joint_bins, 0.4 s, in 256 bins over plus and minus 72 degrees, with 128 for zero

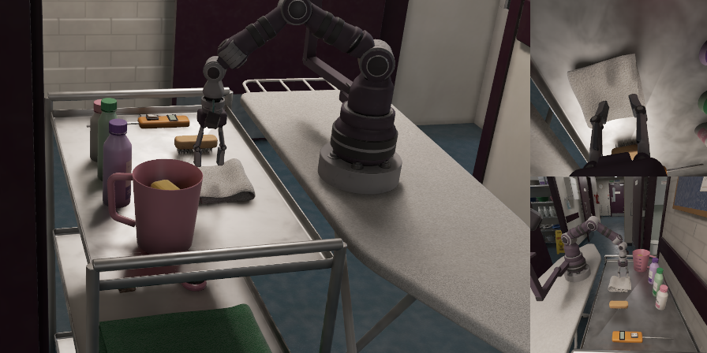R joints 19 56 18 82 20 42 -113, 308 -57 913, 0 0 -100, 100 0 0, 34. Camera 759 1489 1677, -31 -84 -44, -95 30 9

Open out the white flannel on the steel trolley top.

129 141 131 123 131 120 125 95
